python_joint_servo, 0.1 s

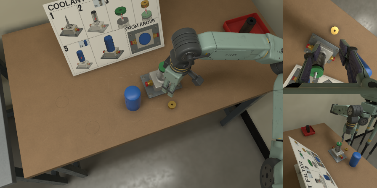R joints 21 106 -70 105 -69 104 -133, 593 254 127, 0 0 -100, -68 74 0, 50. Torso joints 605. Base. Camera 260 433 883, 38 -7 -92, -16 -99 1
arm.servo_j([0.366, 1.845, -1.223, 1.838, -1.206, 1.817, -2.316])
arm.gripper.move(0.050)
torso.move(0.605)
base.move(0.000, 0.000, 0.000)

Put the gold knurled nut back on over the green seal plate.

arm.servo_j([0.410, 1.837, -1.292, 1.967, -1.217, 1.713, -2.366])
